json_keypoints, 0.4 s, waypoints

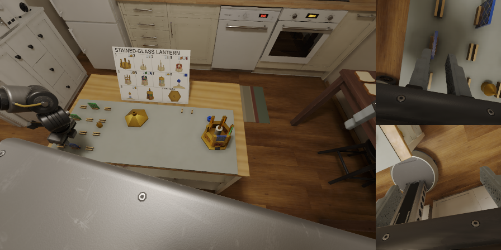R 403 -377 433, 0 0 -100, 0 -100 0, 110. L 268 635 108, -6 40 -91, 99 13 0, 22. Base. Head 15 59. Camera 115 18 750, 50 13 -86, 26 -97 0
{"right": {"points": [402.9, -376.8, 553.4, 403.0, -311.9, 433.4, 402.9, -441.9, 433.5]}, "left": {"points": [275.1, 586.6, 217.2, 289.1, 637.5, 107.5, 247.6, 632.1, 107.6]}, "base": [0.0, 0.0, 0.000], "head": [0.260, 1.033]}

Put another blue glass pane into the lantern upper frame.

{"right": {"points": [403.4, -377.2, 553.1, 403.4, -312.2, 433.1, 403.3, -442.2, 433.2]}, "left": {"points": [267.3, 604.9, 207.9, 279.6, 656.4, 98.2, 238.4, 649.3, 98.2]}, "head": [0.258, 1.033]}
